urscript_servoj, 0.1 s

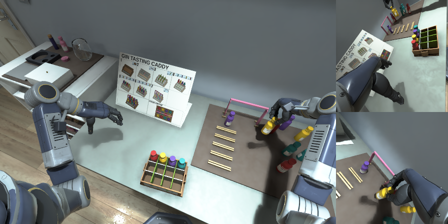R joints 43 37 -19 87 28 -87 -20, 545 -383 191, 1 0 -100, 100 7 1, 15, tips 15 30 125, 24 60 126, 6 61 125, -10 42 56, -22 41 51. L joints 43 29 -13 97 50 -115 -65, 428 299 183, 0 0 -100, -50 87 0, 96, tips 15 12 123, 21 -106 124, 4 -106 125, -13 -107 122, -28 -104 102. Torso joints 635. Base. Camera 109 9 711, 63 8 -78, 12 -99 0
servoj([0.7457, 0.6466, -0.3348, 1.5182, 0.4890, -1.5175, -0.3528]) # right
rq_move(215) # right
set_thumb([0.015, 0.030, 0.125]) # right
set_index([0.024, 0.060, 0.126]) # right
set_middle([0.006, 0.061, 0.125]) # right
set_ring([-0.010, 0.042, 0.056]) # right
set_little([-0.022, 0.041, 0.051]) # right
servoj([0.7522, 0.5077, -0.2332, 1.6881, 0.8659, -2.0155, -1.1380]) # left
rq_move(0) # left
set_thumb([0.015, 0.012, 0.123]) # left
set_index([0.021, -0.106, 0.124]) # left
set_middle([0.004, -0.106, 0.125]) # left
set_ring([-0.013, -0.107, 0.122]) # left
set_little([-0.028, -0.104, 0.102]) # left
set_torso([0.635])
set_base([0.000, 0.000, 0.0000])

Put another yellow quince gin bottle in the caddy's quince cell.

servoj([0.7369, 0.6801, -0.3313, 1.5840, 0.5041, -1.6076, -0.3165]) # right
rq_move(254) # right
set_thumb([0.017, 0.042, 0.122]) # right
set_index([0.022, 0.052, 0.123]) # right
set_middle([0.006, 0.058, 0.124]) # right
set_little([-0.021, 0.042, 0.051]) # right
servoj([0.7533, 0.5061, -0.2333, 1.6875, 0.8653, -2.0147, -1.1401]) # left
set_base([0.000, 0.000, 0.0001])
